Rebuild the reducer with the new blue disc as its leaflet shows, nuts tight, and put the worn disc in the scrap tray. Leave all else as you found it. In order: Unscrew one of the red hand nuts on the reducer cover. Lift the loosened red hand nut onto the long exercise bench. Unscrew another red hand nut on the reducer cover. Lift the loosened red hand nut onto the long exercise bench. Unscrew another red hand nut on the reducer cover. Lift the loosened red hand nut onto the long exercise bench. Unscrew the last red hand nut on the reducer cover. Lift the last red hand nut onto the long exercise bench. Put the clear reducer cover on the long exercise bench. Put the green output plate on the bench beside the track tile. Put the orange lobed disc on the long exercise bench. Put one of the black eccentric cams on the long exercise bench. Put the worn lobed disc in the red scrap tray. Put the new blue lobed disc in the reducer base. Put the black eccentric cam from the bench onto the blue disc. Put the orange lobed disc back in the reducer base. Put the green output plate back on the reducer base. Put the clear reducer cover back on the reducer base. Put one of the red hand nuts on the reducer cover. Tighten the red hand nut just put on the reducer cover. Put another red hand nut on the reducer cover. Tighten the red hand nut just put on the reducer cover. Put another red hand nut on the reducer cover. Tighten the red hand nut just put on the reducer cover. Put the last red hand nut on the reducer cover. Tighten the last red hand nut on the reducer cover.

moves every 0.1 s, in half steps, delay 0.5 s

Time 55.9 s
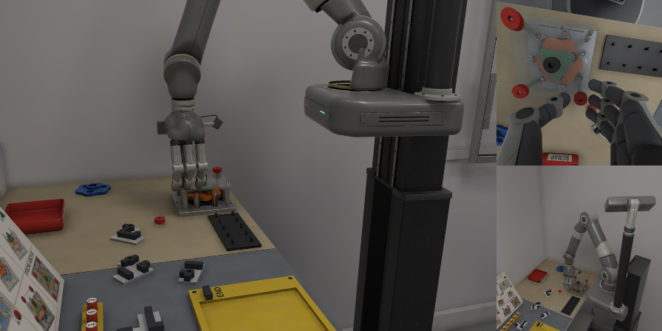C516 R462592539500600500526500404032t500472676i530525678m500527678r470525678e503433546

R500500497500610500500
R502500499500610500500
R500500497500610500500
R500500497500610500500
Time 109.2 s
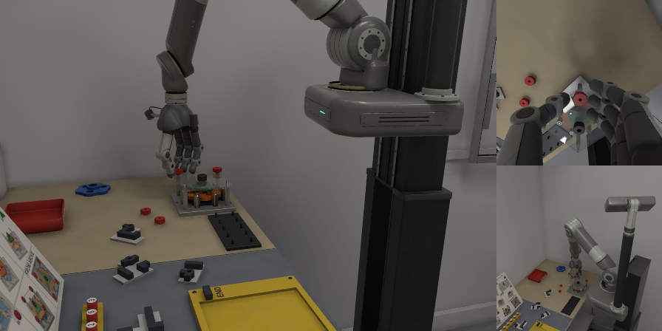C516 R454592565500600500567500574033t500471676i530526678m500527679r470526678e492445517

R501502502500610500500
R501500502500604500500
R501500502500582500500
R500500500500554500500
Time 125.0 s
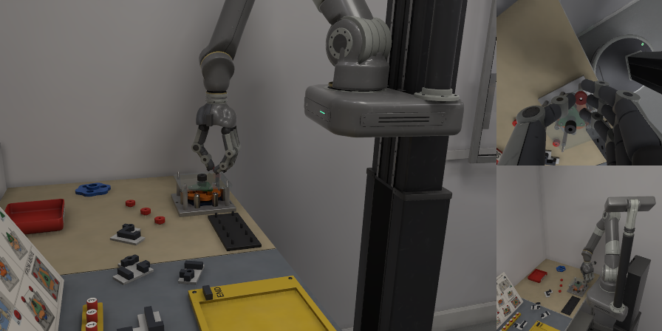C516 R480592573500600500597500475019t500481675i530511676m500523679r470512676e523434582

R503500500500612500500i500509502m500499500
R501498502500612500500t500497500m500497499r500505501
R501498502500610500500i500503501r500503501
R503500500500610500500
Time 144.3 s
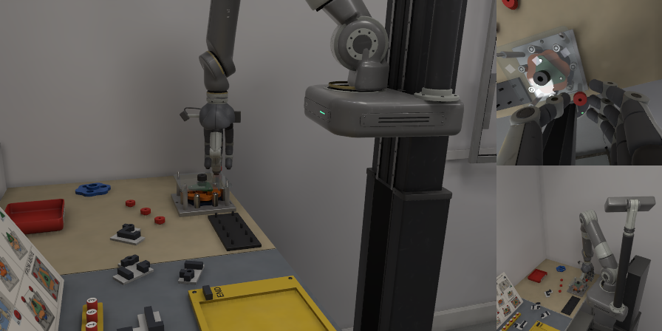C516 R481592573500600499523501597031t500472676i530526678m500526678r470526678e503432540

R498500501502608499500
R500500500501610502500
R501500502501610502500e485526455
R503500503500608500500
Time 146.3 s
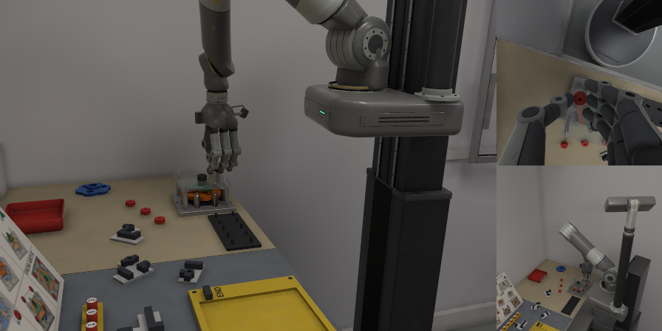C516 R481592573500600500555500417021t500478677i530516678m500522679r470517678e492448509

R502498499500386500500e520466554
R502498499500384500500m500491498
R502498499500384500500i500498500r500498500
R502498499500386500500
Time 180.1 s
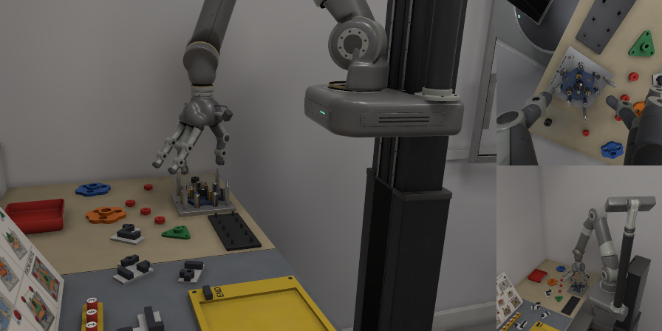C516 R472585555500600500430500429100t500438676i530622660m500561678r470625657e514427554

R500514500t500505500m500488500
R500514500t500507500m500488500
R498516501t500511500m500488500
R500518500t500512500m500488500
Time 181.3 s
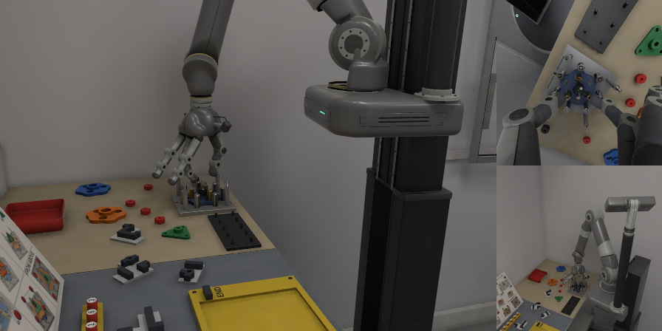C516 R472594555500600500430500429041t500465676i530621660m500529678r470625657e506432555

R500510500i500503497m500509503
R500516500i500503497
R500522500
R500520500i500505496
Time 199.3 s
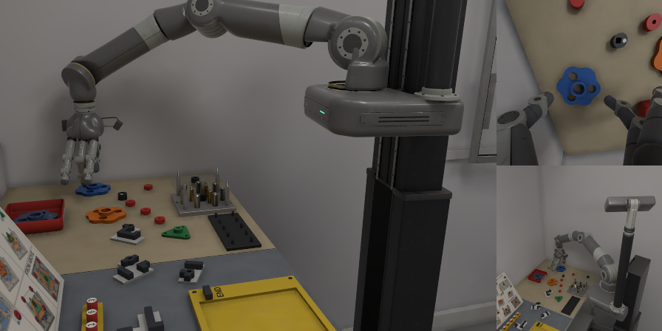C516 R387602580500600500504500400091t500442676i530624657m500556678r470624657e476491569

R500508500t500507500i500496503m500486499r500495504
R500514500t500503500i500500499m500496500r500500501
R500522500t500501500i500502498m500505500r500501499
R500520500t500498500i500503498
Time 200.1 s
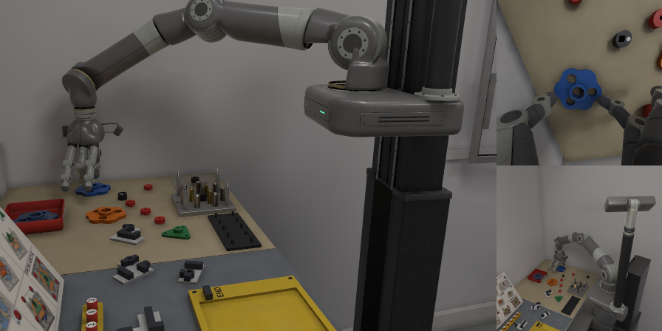C516 R387607580500600500503500400074t500448676i530622658m500545678r470622659e475495569

Rt500504500m500496500
Rt500512500m500488500
hold
Rt500512500m500488500
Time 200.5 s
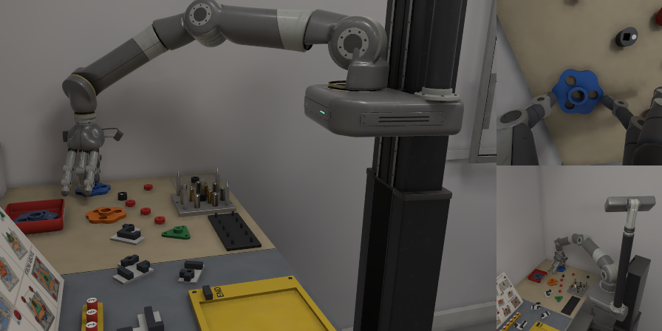C516 R387609580500600500503500400082t500446676i530625657m500552678r470624657e475496569

Rt500501500m500497500
Rt500505499i500497503m500490499r500496504
Rt500509498i500493506m500483497r500493506
Rt500511498i500492507m500482497
Ri500492506r500492506
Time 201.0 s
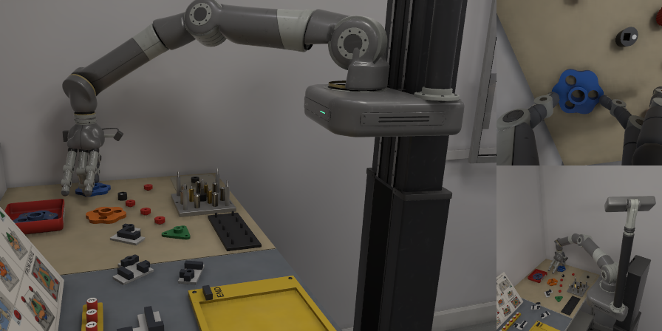C516 R387609580500600500503500400072t500452676i530625657m500547678r470624657e475496569

Ri500492506r500492506
Ri500492506r500492506
Ri500492505r500492505
R502502499i500492505r500492505
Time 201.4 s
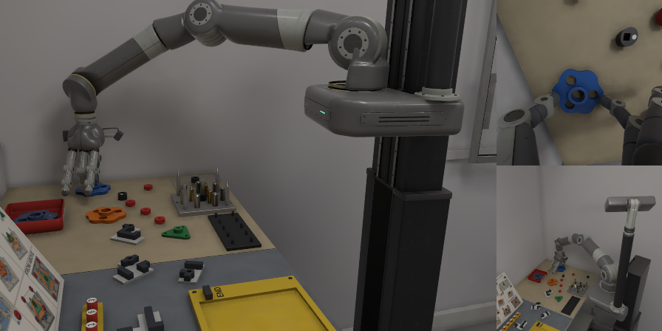C516 R387609580500600500503500400072t500452676i530621661m500547678r470620661e475496569

R502494499i500495503r500492505
R500482500i500494503r500492505
R500460500
R500438500
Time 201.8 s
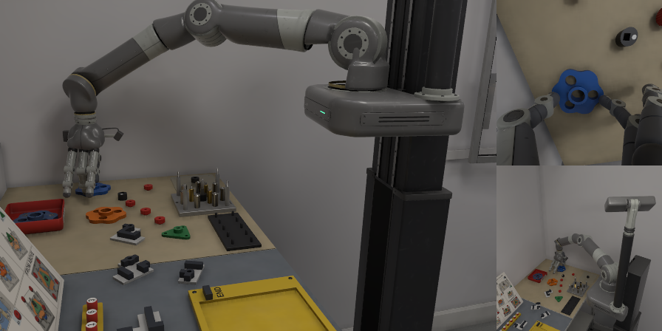C516 R387609580500600499503499400072t500452676i530613667m500547678r470612667e475496569

R502416499i500495502r500499500
R509404498500504500500
R524410495500512500500i500495502
R543426489500520497500r500498501
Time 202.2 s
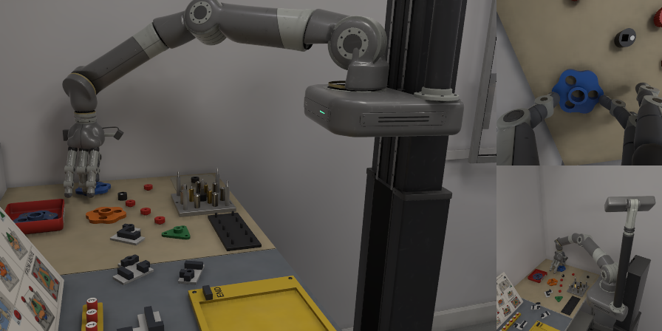C516 R387606580500600500503500400072t500452676i530603673m500547678r470601674e476492569

R567450482500528497500e543412510
R585470476499538498500e553408509
R598486476499544498500
R601494473499544498500
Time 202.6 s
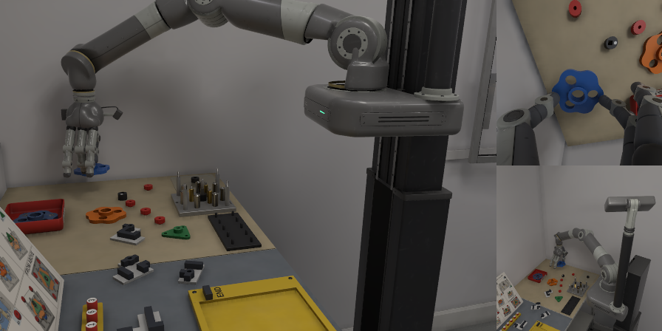C516 R389588579499600500501500400072t500452676i530598675m500547678r470599675e480476570

R603500472499544498500
R603498472499546498500
R602498475500546497500
R601498473500546497500
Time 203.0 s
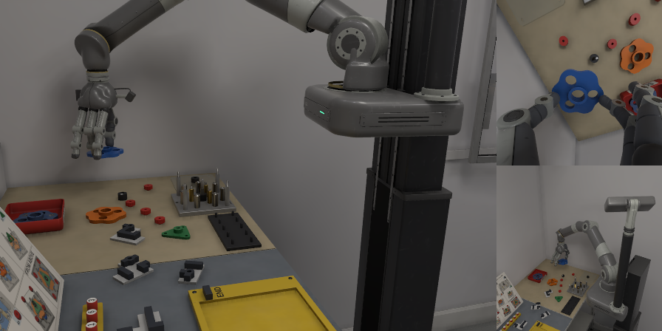C516 R402579576499600500481500402072t500452676i530595676m500547678r470597676e488461571

R600500472499544498500
R603500472499544498500
R604500473499546498500
R598500473499544498500
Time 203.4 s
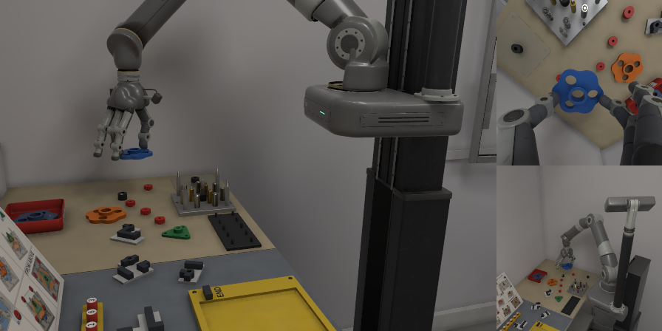C516 R424578570499600500448499414072t500452676i530595676m500547678r470597676e499444568

R588506477500538497500
R572516480500532497500
R548538488499522498500
R526556493499510498500
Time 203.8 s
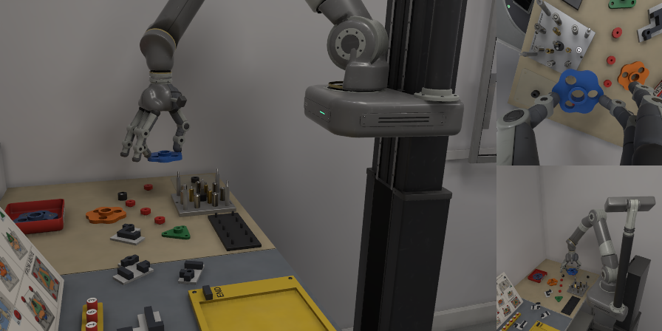C516 R450578563499600500419499441072t500452676i530595676m500547678r470597676e512429559

R510562496500504497500
R502556499
R500532500
hold
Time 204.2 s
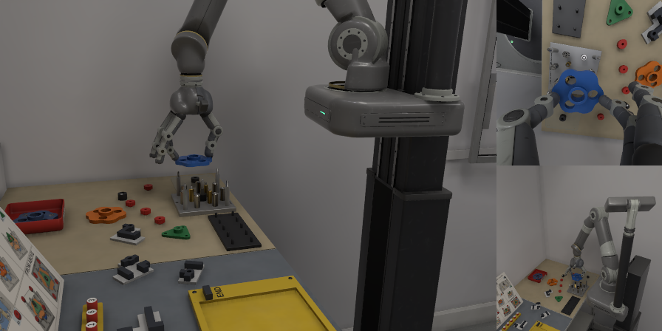C516 R468581558499600500406499466072t500452676i530595676m500547678r470597676e515426554

hold
R502500499
hold
R501504502
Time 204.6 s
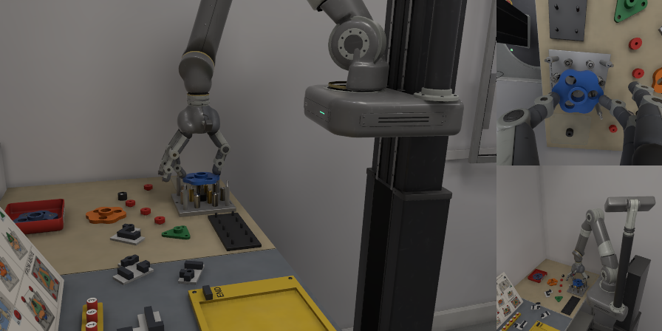C516 R470594558501600500405501469072t500452676i530595676m500547678r470597676e506433555

R503508503
R501510502
R500510500
R500510500
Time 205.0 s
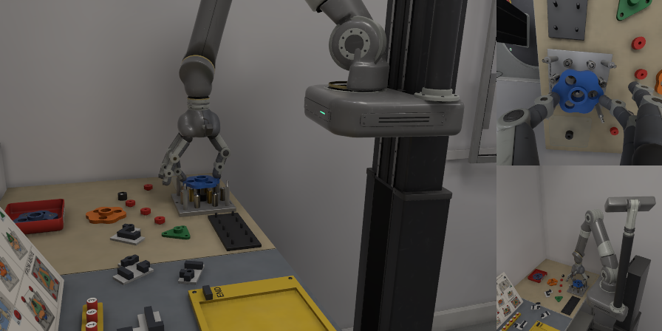C516 R470594558500600500405500469072t500452676i530595676m500547678r470597676e506433555

R500510500
R500510500
R500512500
R500512500
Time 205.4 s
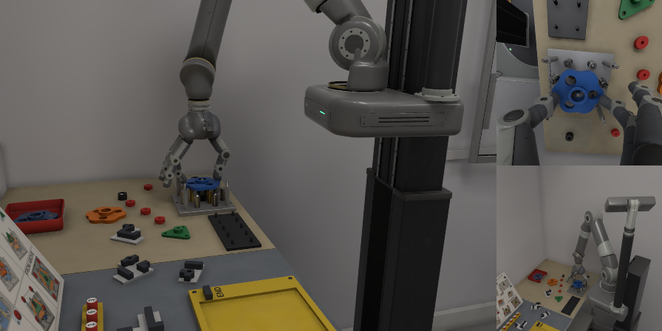C516 R470595558500600500405500469072t500452676i530595676m500547678r470597676e505434555

R500510500
R500510500
R500510500
R500508500
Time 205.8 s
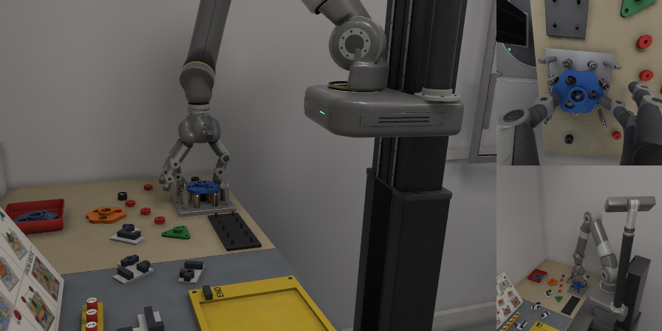C516 R470598558501600500405501469072t500452676i530595676m500547678r470597676e502436556

R500506500
R500506500
R500504500
R500506500
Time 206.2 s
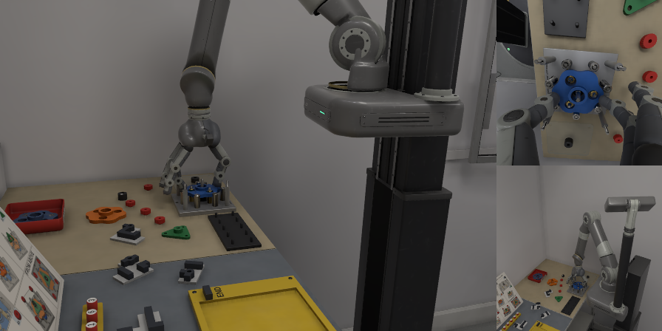C516 R470601558501600500405501469072t500452676i530595676m500547678r470597676e500438556

R500510500
R500512500
R500510500
R500508500
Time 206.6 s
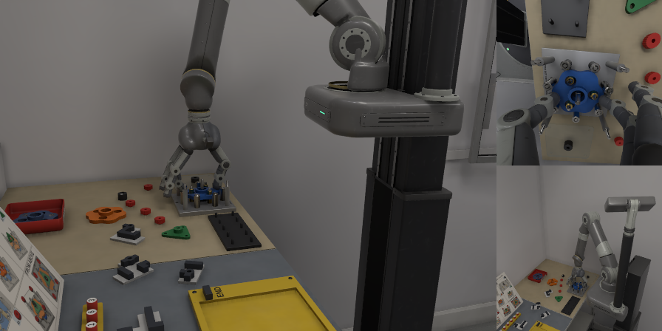C516 R470602558501600500405501469072t500452676i530595676m500547678r470597676e499439556

R500506500
R500504500
hold
R502502499500502500500
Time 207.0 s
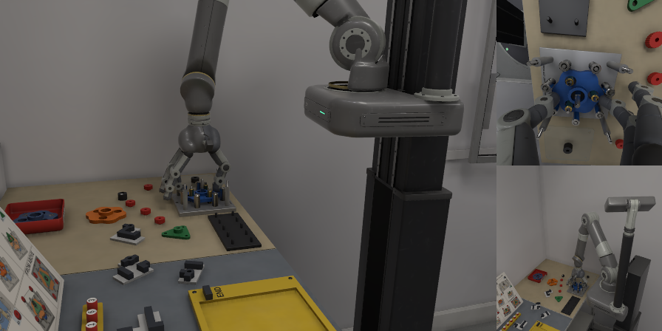C516 R470605558501600500405501469072t500452676i530595676m500547678r470597676e497441556

hold
R500502500500500500500
hold
Rr500499500
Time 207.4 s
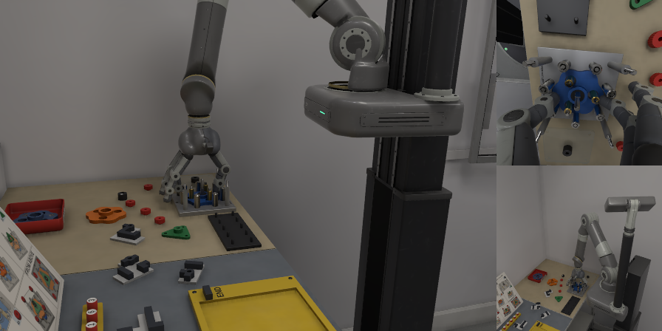C516 R470606558500600500405500469072t500452676i530595676m500547678r470597676e497441556

Rt500506499i500506497m500489498r500505497
R500500500t500495500i500517491m500502500r500516491
Rt500487500i500525484m500512500r500522486
R500498500t500485500m500515500r500520486
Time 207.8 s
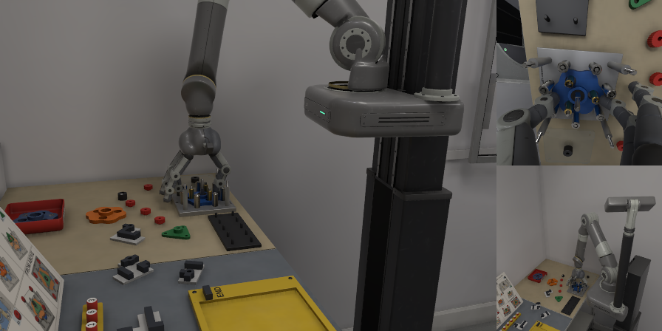C516 R470606558500600500405500469072t500452676i530595676m500547678r470597676e497441556

R500496500t500487500i500514489m500514500r500514489
R500494500t500493500i500508494m500506500
R500488500t500498500m500501500r500504496
R500476500
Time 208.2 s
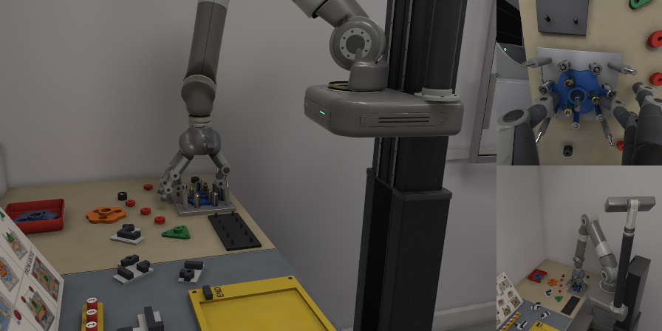C516 R470606558500600500405500469073t500451676i530606671m500547678r470606671e497441556

R500452500r500501499
R500430500
R498422501
R493426501
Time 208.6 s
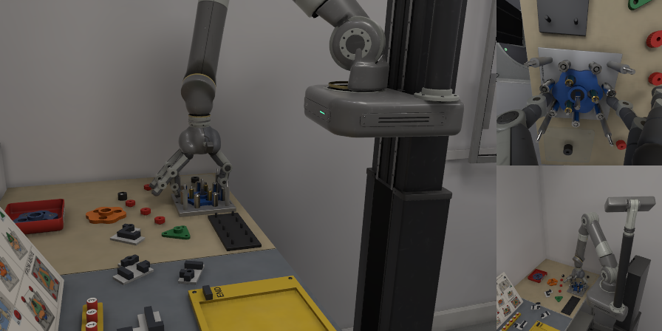C516 R470604558500600500405500469101t500437676i530625657m500561678r470623658e498440556

R473446502499496498500
R451468505499494498500
R427488508499490498500
R407498509500488500500
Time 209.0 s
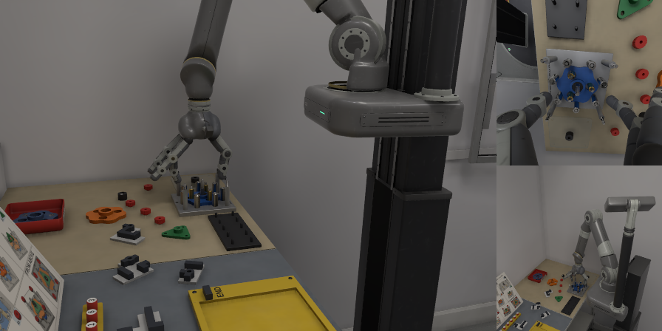C516 R470590558499600500405500469100t500438676i530625657m500561678r470625657e509430555

R399500508500488500500
R397500510500486500500
R399500511501486502500
R399502511501486502500e453548517
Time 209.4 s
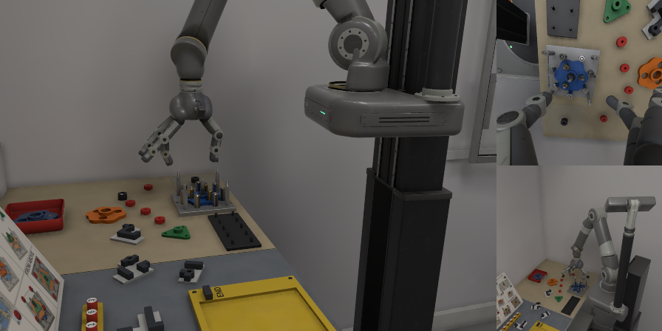C516 R460582559500600500407500464100t500438676i530625657m500561678r470625657e511429556

R403512510501488502500
R411526511498490501500
R431548506498490501500
R450564504500492503500
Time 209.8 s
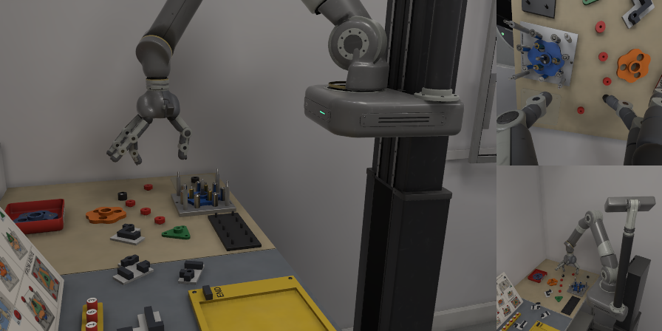C516 R437582561501600500411501455100t500438676i530625657m500561678r470625657e501438558

R473570502
R490564501
R500540500
hold
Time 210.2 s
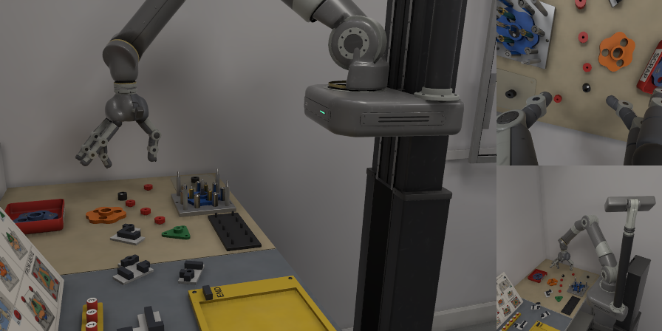C516 R418588563501600499415501447100t500438676i530625657m500561678r470625657e490452561

R502500499501500502500
hold
R500500500t500502500m500497500
R501502502t500511500m500489500
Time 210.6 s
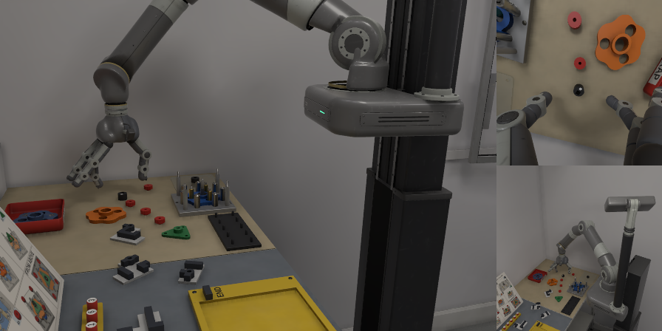C516 R414601563501600499416500446100t500438676i530625657m500561678r470625657e484462562

R501504502m500489500
R500506500t500509500m500488500
R500506500t500506500m500488500
R500506500t500504500m500488500
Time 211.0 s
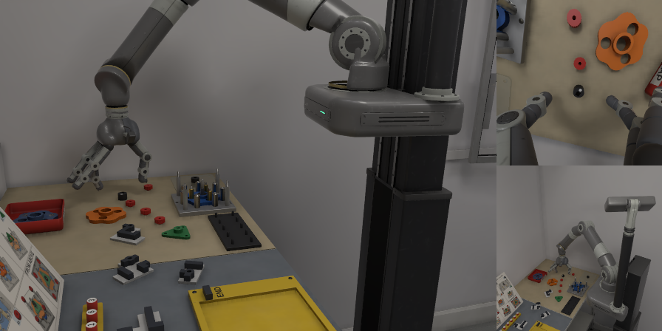C516 R415601563500600500416500446100t500438676i530625657m500561678r470625657e484461562

R501506502t500511500m500488500
R500506500t500511500m500488500
R500508500t500512500m500489500
R500506500t500512500m500494500
